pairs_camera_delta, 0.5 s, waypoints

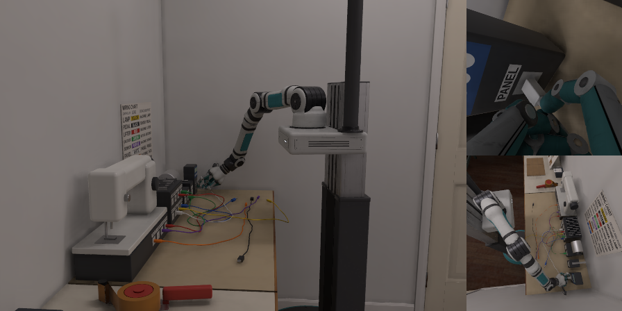R -173 176 2270, -78 62 12, 54 75 -39, 24, tips 0 25 112, 8 -3 131, -16 -19 79, -7 7 130, -27 -8 146. Base. Camera 561, 0 -99 -15

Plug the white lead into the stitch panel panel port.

position x=+3 y=+1 z=+0 rotation rx=-0.2 ry=-0.2 rz=-0.2 grip=+2 thumb thumb_x=+0 thumb_y=+2 thumb_z=-5 index index_x=+1 index_y=+0 index_z=+0 middle middle_x=+1 middle_y=+0 middle_z=+2 ring ring_x=-1 ring_y=+1 ring_z=+0 little little_x=+0 little_y=+0 little_z=+0 | base forward=+0 left=+0 turn_left=+0.0
